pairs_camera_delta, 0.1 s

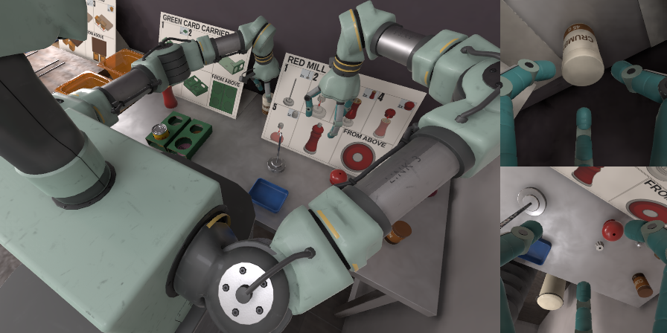R 213 -130 669, 0 59 81, 86 41 -29, 90, tips 0 -53 147, 46 26 147, -46 26 147. L 74 -289 929, 18 42 89, -84 -41 37, 63, tips 0 39 146, 34 -20 146, -34 -19 146. Base. Camera 682, 0 -59 -81

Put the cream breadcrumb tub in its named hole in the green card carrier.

R: position x=+0 y=+0 z=+0 rotation rx=+0.0 ry=+0.1 rz=-0.1 grip=+1 thumb thumb_x=+0 thumb_y=+0 thumb_z=+0 index index_x=+0 index_y=+0 index_z=+0 middle middle_x=+0 middle_y=+0 middle_z=+0 | L: position x=-2 y=+11 z=+10 grip=+1 thumb thumb_x=+0 thumb_y=+1 thumb_z=+0 index index_x=+0 index_y=+0 index_z=+0 middle middle_x=+0 middle_y=+0 middle_z=+0 | base forward=+0 left=+0 turn_left=+0.0
